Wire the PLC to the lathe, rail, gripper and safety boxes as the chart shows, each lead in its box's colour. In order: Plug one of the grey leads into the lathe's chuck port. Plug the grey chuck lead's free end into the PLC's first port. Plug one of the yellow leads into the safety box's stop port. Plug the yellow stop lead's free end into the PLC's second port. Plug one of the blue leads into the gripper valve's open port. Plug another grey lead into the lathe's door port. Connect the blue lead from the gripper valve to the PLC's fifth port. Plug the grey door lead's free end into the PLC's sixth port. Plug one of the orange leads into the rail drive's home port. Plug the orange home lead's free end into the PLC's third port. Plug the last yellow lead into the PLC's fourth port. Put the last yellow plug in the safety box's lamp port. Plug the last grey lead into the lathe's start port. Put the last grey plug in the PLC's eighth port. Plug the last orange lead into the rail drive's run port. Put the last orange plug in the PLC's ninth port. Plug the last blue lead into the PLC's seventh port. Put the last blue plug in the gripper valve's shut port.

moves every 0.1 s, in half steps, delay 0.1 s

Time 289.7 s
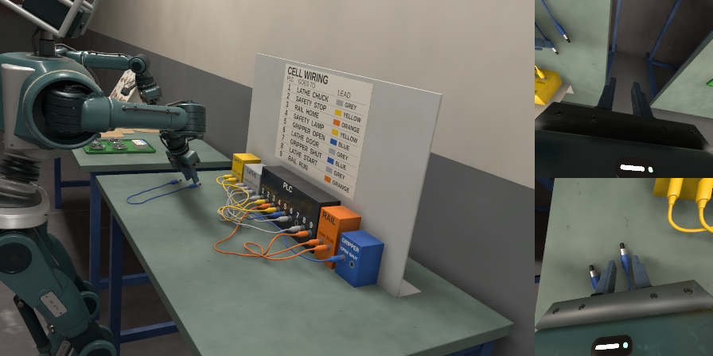C517 R448636664531587539578500437028e454563575 L407594711529595515453500588028e316547706

R505522504
R501510502
hold
hold
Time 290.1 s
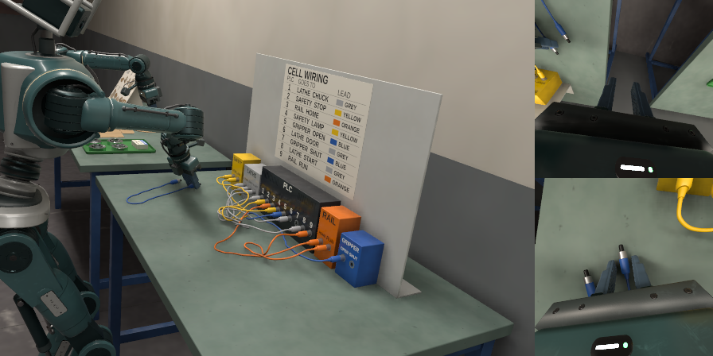C517 R449640665531587539578501437028e453566576 L407594711529595515453500588028e316547706

hold
hold
R500502500500500500472
hold
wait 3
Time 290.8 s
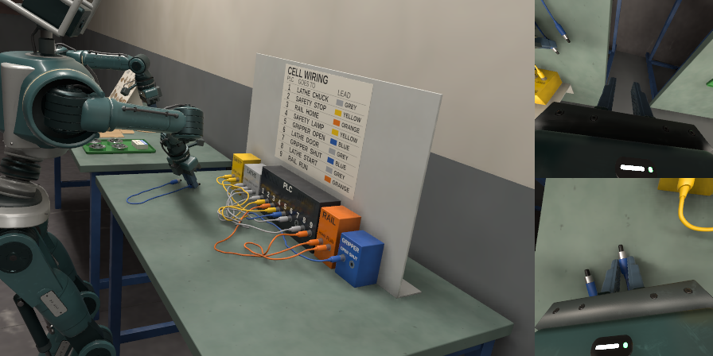C517 R449640665531586540578501437014e453566576 L406594711529595515453500588028e316547706

hold
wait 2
R502476499499502498500
R502448499
R503420494500504500500
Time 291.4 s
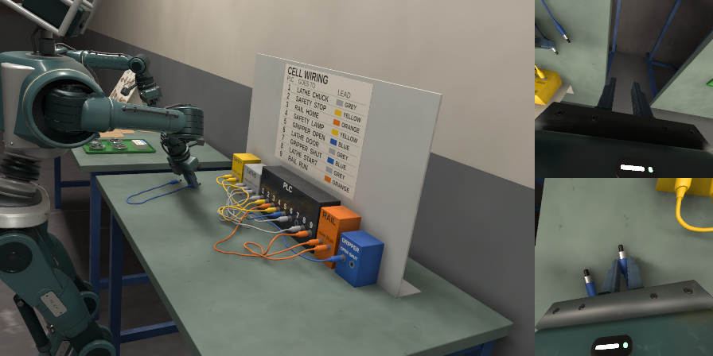C517 R449639665532586539577500437013e453565576 L407594711529595515453500588028e316547706

R509408483500508500500
R522410465501508502500
R533422445501508502500
R544444427498510501500
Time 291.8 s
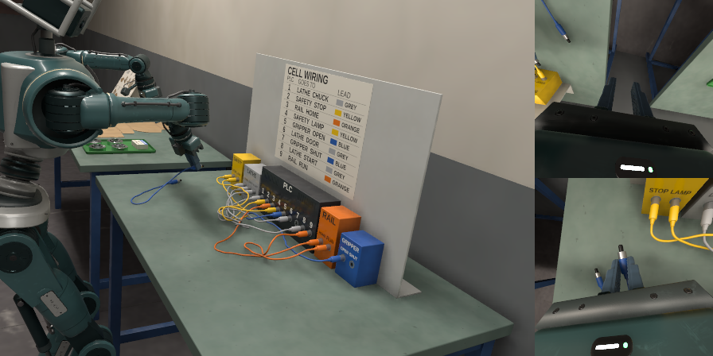C517 R452620661534586538575500433013e457554571 L406594711529595515453501588028e316547706

R552466416498510501500e531466423
R556484411500510500500
R557496409500508500500
R557502409500508500500
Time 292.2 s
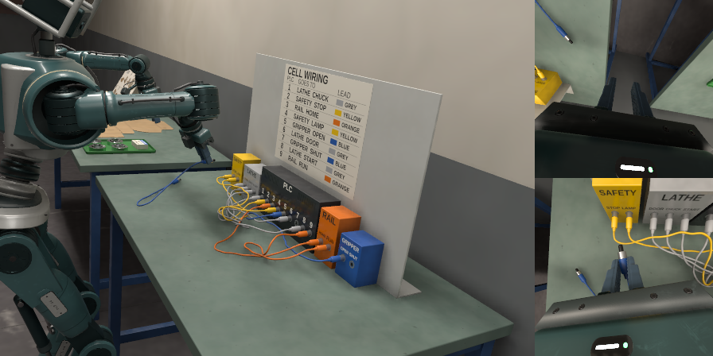C517 R463611643536586535569501428013e465547553 L406594711529595515453501588028e316548706

R556504407500510500500
R554504408498510501500e507496407
R557502409498508501500e501496408
R557502409500508500500e495498409
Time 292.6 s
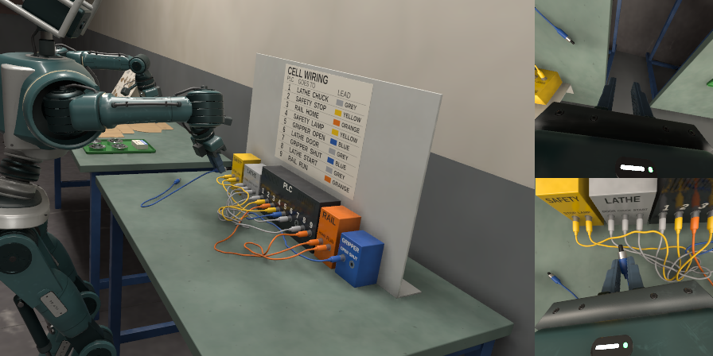C517 R475612623538586533564501424013e468547532 L407594711529595515453501588028e316548706

R557504406500510500500
R556504407498510501500
R555504410498508501500
R557504409499508498500
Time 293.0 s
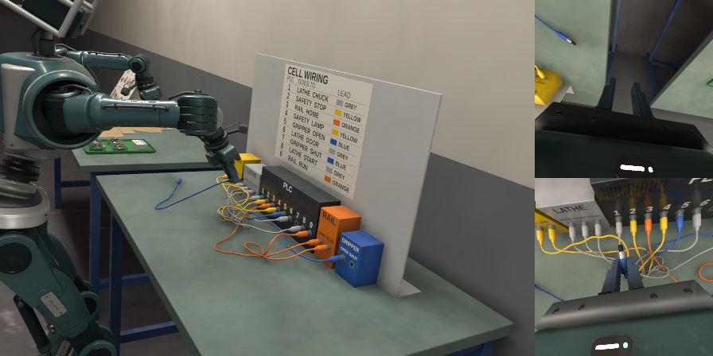C517 R488612602540587530559501419013e466548512 L407594711529595515453501588028e316548706

R557504406499510498500e471502424
R558508411500510500500
R561512416500510500500
R566526422500508500500
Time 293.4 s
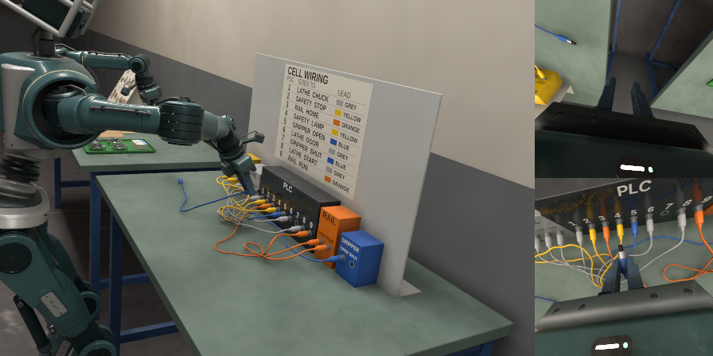C517 R501613582542586527554500416013e460550495 L406594711529595515453501588028e316548706

R570538436500508500500
R564552459500508500500
R556558482500506500500
R541548500499504498500e517508530
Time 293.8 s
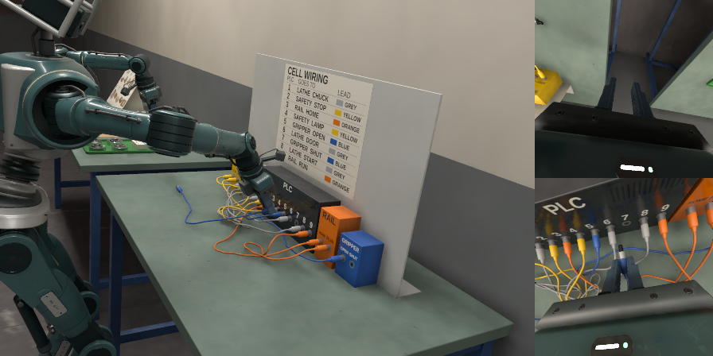C517 R516621568544586525548501412013e457554490 L406594711529595515453500588028e316548706

R525534509
R511516508
hold
hold
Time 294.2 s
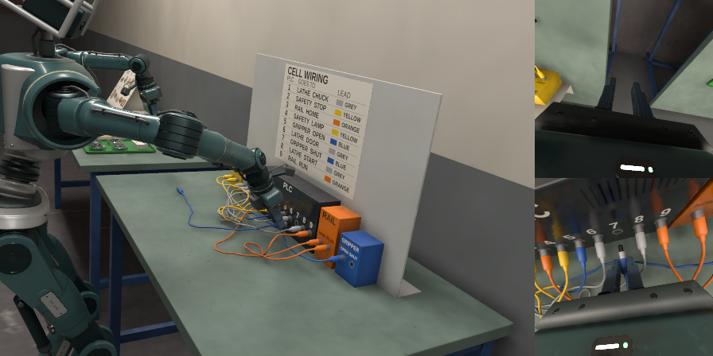C517 R522630569545586524546500411013e460556495 L407594711529595515453500588028e316548706

hold
hold
R513500507
R523498512
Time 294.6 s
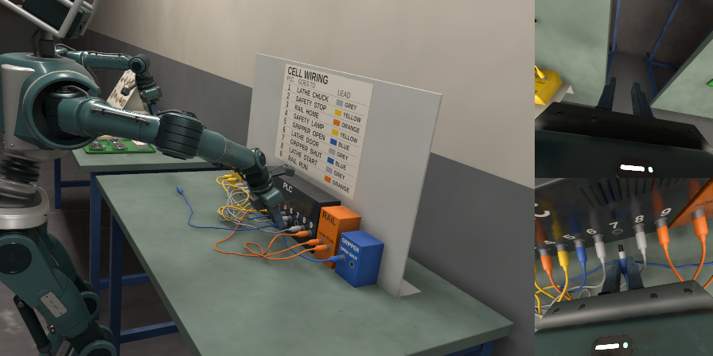C517 R522630569545586524546500411013e460556495 L407594711529595515453500588028e316548706

R520500512
R516500507
R513500507
R513500507
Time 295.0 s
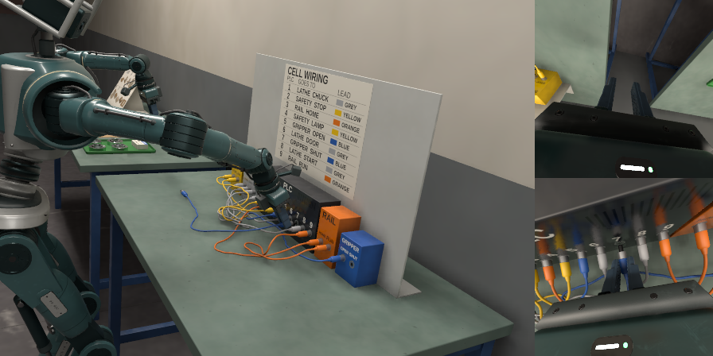C517 R527630571545586524547500411013e462556499 L407594711529595515453500588028e316548706

hold
R504500503
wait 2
R510500506
R517500509
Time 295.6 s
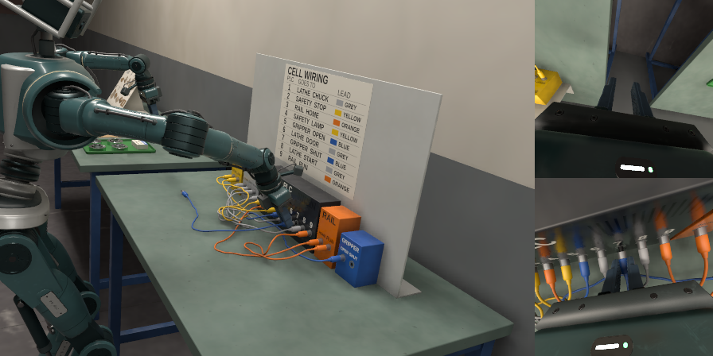C517 R528629572545586523546500411013e462556500 L406594711529595515453500588028e316548706

R517500509
R519500510
hold
R513500507502500499500
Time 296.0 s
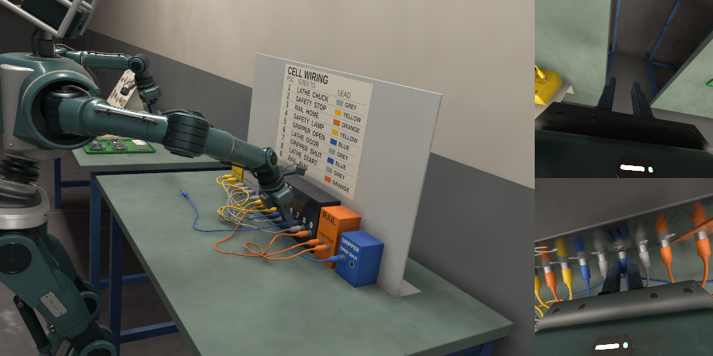C517 R529629573544587523547500411013e463557503 L406594711529595515453500588028e316548706

hold
hold
R504500503
R497500499
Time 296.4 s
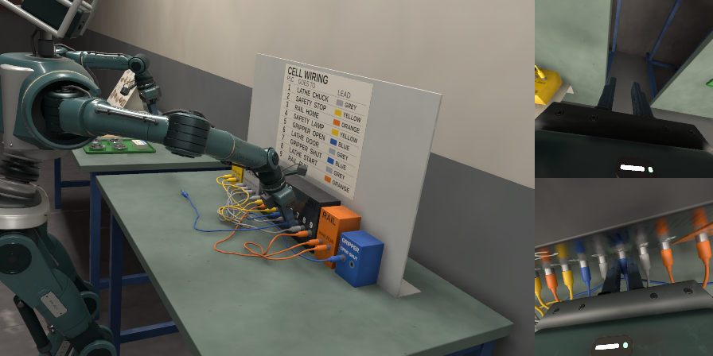C517 R530629573544587523546500411013e463557503 L406594711529595515453500588028e316548706

R497500499
hold
hold
R497500499500500500515
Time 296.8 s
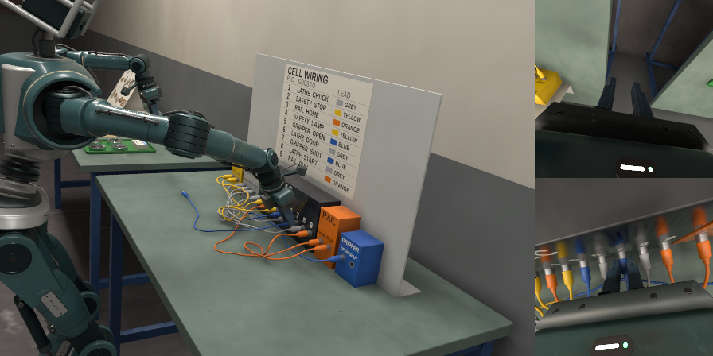C517 R530629573545586524546500411013e463557502 L407594711529595515453500588028e316548706

hold
hold
hold
R496486497500498500500
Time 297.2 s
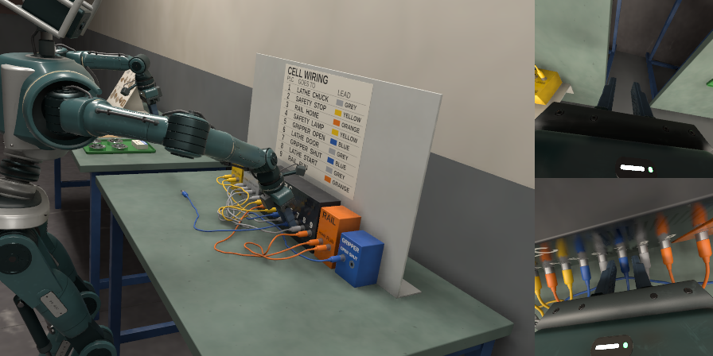C517 R529629572545586524546500411028e463557502 L406594711529595515453500588028e316548706

R488460495500494500500
R472444507502482499500
R449448528503468496500
R432462547503460496500e489482481
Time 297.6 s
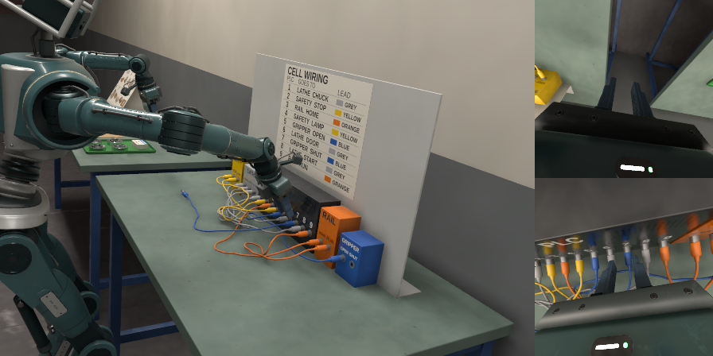C517 R525620574543586529555501416028e461554498 L406594711529595515453500588028e316548706

R420480563503454496500
R418492571503452496500
R417498574503452498500
R416500575506452499500
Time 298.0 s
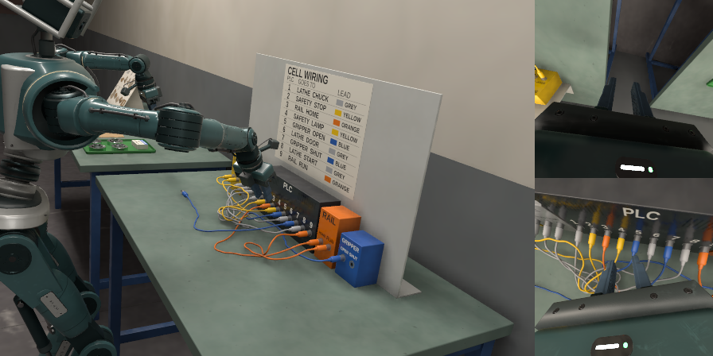C517 R507616587533584544580500440028e460552495 L406594711529595515453500588028e316548706

R416502575506452499500e512502525
R416500572505452497500e513500527
R414500571506452499500e514504533
R414502571506452499500e515508540
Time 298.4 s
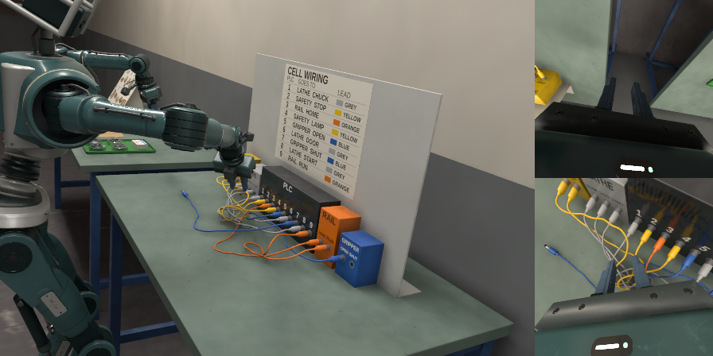C517 R488616604516581557596500474028e462553500 L407594711529595515453500588028e316547706

R414502571504452500500e516512546
R414502571505452502500e517514555
R414510568505452502500e514516558
R416520563505454502500
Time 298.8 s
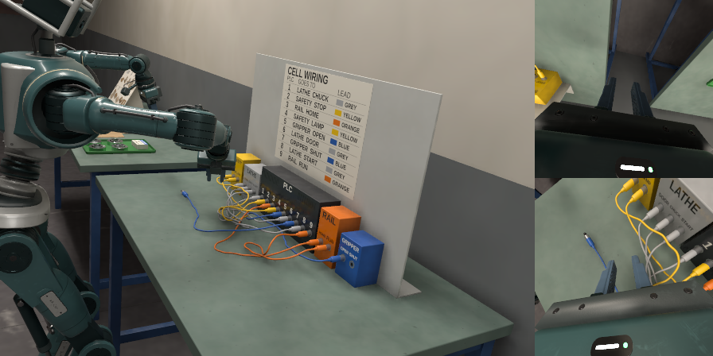C517 R469617619493579562599500510028e466555511 L407594711529595515453500588028e316547706

R420532558505454502500
R433536549505458502500
R452536534504468503500
R472524520503482501500
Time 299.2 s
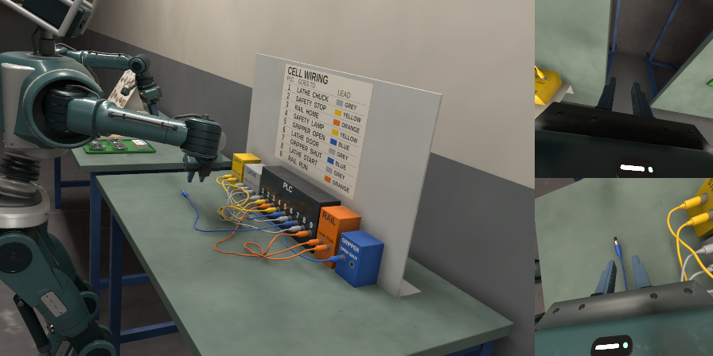C517 R452624631472576559591500542028e468562524 L407594711529595515453500588028e316547706

R488510507
R498502501500498500500
hold
hold
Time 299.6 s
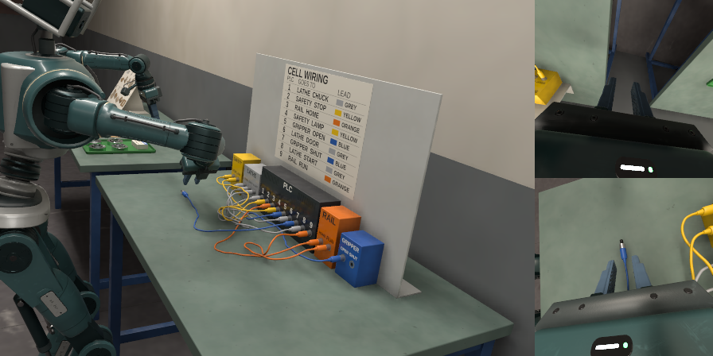C517 R450626633469576558588500547028e468566528 L407594711529595515453500588028e316547706

hold
R491512512
R482526526
R479536532500502500500
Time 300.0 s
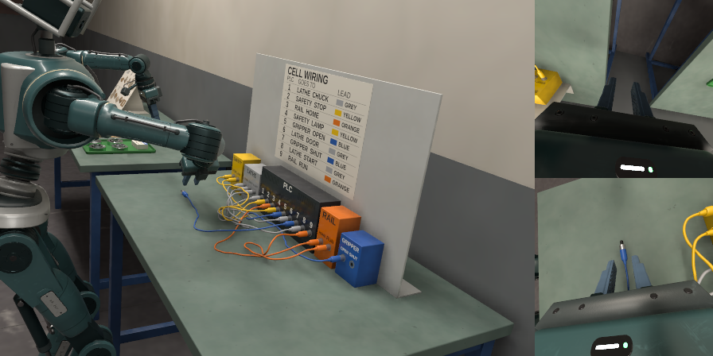C517 R449628635469576558588501547028e468566529 L407594711529595515453500588028e316547706

R483538530
R485540522
R491538517
R494530510
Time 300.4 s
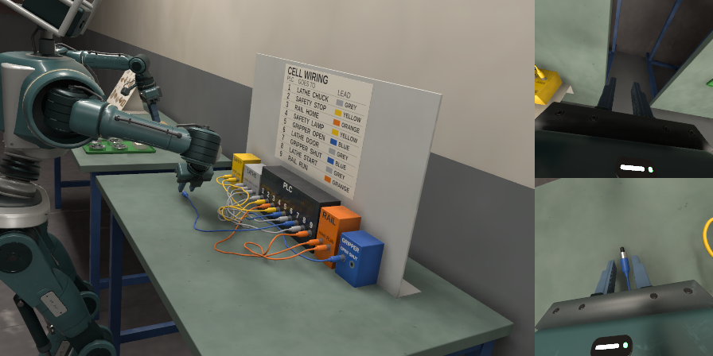C517 R445636641469576558589501546028e467571536 L407594711529595515453500588028e316547706

R498522505
hold
R500504500
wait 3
R500504500500500500472
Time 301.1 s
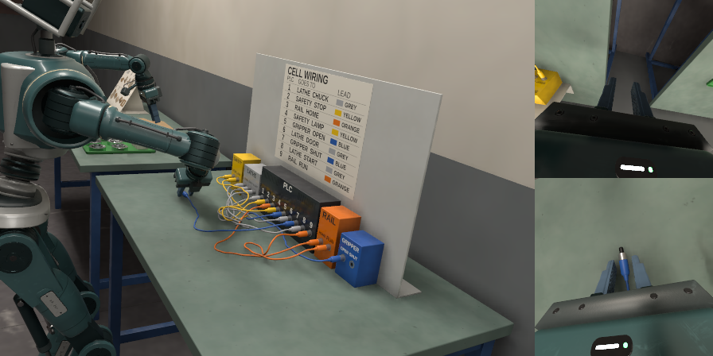C517 R444640642469575558589500546028e466574538 L406594711529595515453500588028e316547706

hold
hold
hold
hold
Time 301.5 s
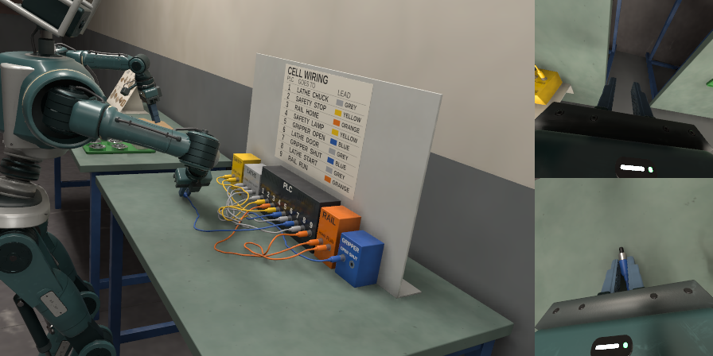C517 R444640642469575558589501546013e466574538 L406594711529595515453500588028e316547706

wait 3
R503476501499504498500
R504446500499508498500e510458492
R508418493502514499500e512436480
R515406485500522500500e510428465
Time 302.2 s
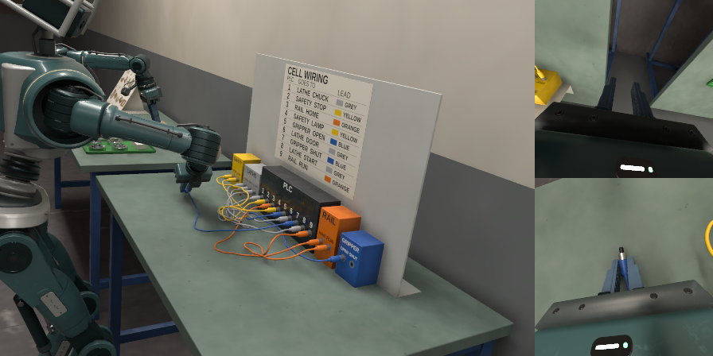C517 R445634642471576559590500544013e467569537 L407594711529595515453500588028e316548706

R531410465500526500500e506434449
R544424443500526500500e500444427 Le500502500
R553448427501526502500e493464410
R561466416501528502500e486480405
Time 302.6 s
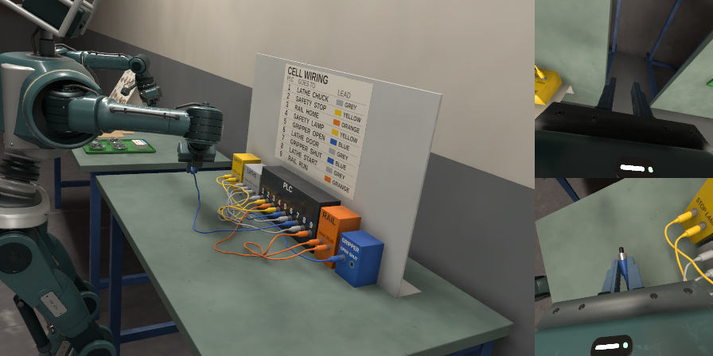C517 R451615634483576563596500526013e468555526 L407594711529595515453500588028e316548706

R566486413500526500500e480492406
R567498410500526500500e473498407
R565502411500526500500
R567502410500526500500
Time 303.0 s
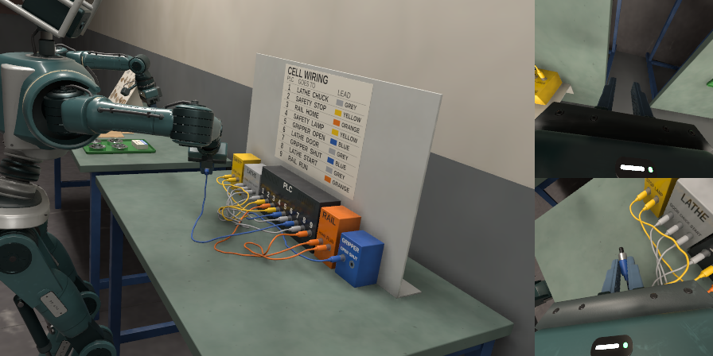C517 R466611614496575566600500506013e464552504 L407594711529595515453501588028e316548706

R567502410498528501500
R565502411498528501500
R567502410500526500500
R567504407500526500500
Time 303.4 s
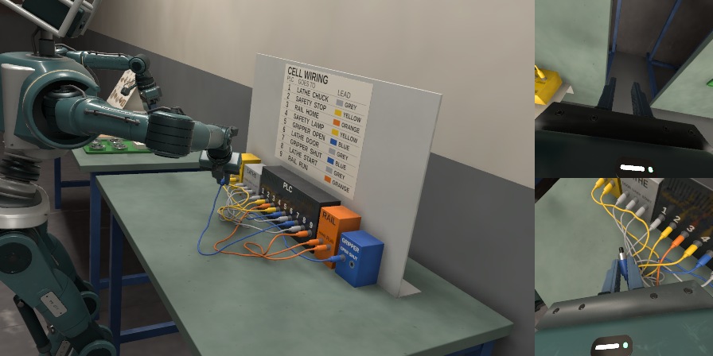C517 R481611594510575565599500484013e455554487 L407594711529595515453501588028e316548706

R567502407500528500500
R566502408500528500500e460500458
R567504407500528500500
R567502407500526500500
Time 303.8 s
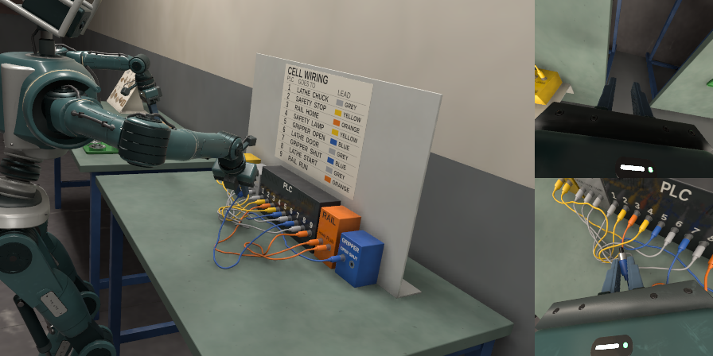C517 R496611574523575562593501464013e446555476 L407594711529595515453500588028e316547706

R566504406500528500500
R566502408499528498500
R566502408499526498500
R565502407500526500500
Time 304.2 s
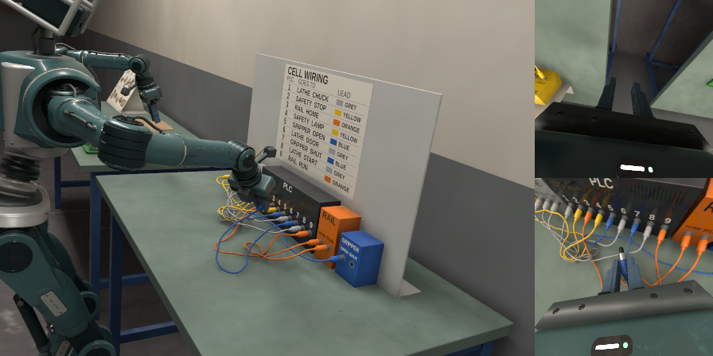C517 R511612553536575556584500445013e439556470 L406594711529595515453500588028e316547706

R566502406500528500500
R566502408500528500500
R567506407500528500500
R569510411500528500500
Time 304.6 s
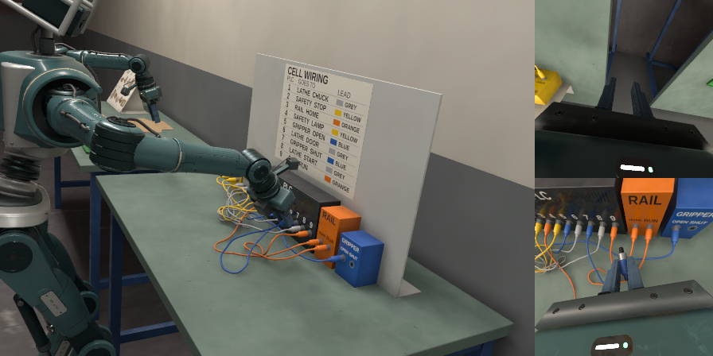C517 R525613532546575547571501429013e437557468 L407594711529595515453500588028e316547706

R574522420498528501500
R578536434497526499500
R574552456499524498500e547504543 Le499500498
R563558481499520498500
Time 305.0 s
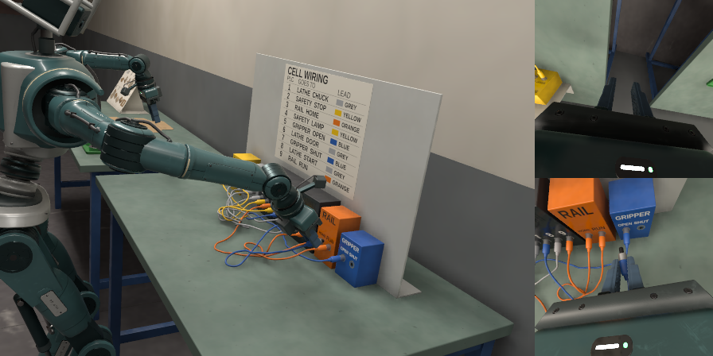C517 R542618514555576536555501416013e442558472 L406594711529595515453500588028e316547706

R548546496499512498500
R526538506
R513520507
R502506503
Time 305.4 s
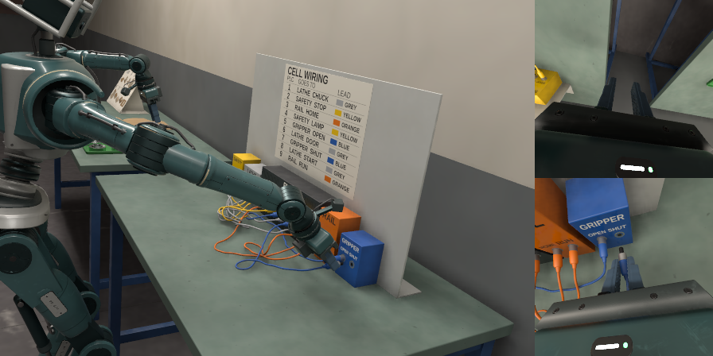C517 R552628512558575531546500411013e451561481 L407594711529595515453500588028e316547706

hold
hold
hold
R513500507
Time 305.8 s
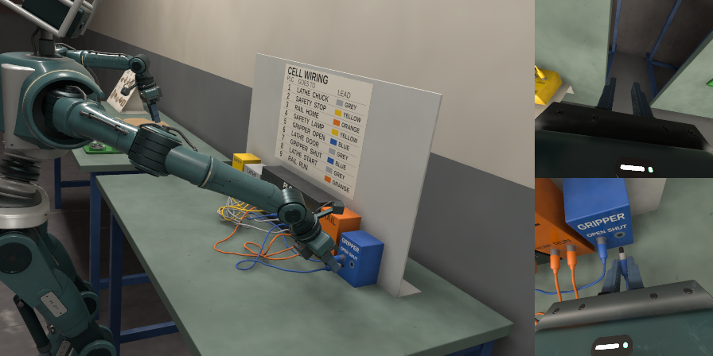C517 R552629512558575531546500411013e451561482 L407594711529595515453500588028e316547706

R525498511500502500500
R522500511
R516500507
R513498507
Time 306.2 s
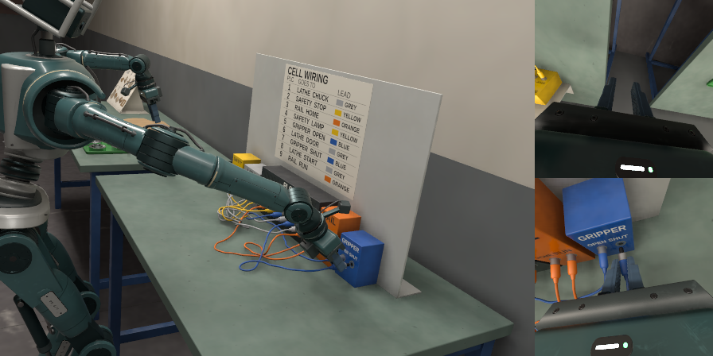C517 R557629514558575530546500411013e454562486 L407594711529595515453500588028e316547706

R513498507
R509500504
hold
hold
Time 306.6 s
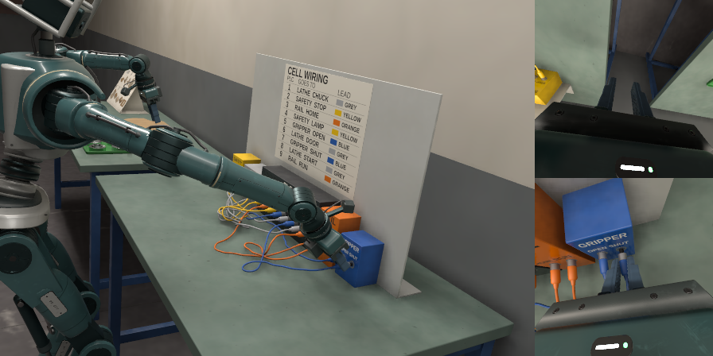C517 R558629515558576530546500411013e456563489 L406594711529595515453500588028e316547706

R507500505
R514500508
R518500511
R518500511
R517500509
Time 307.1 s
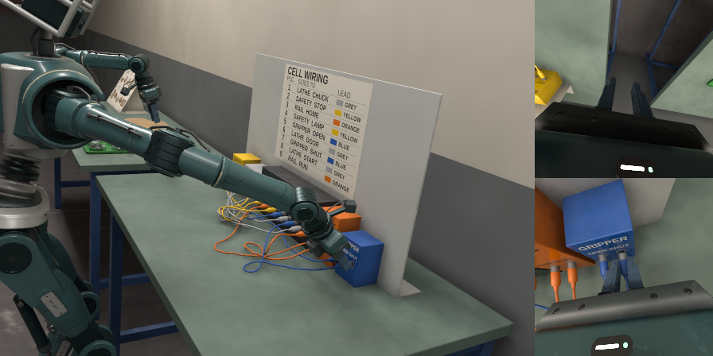C517 R560629516558576530546500411013e457564491 L406594711529595515453500588028e316547706

hold
hold
R504500503
R498500501
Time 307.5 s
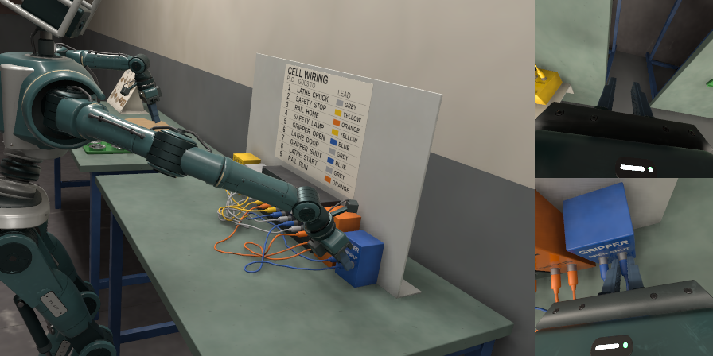C517 R561629516558576530546500411013e458564492 L406594711529595515453500588028e316547706

hold
R498500501
hold
hold
R498500501500500500515
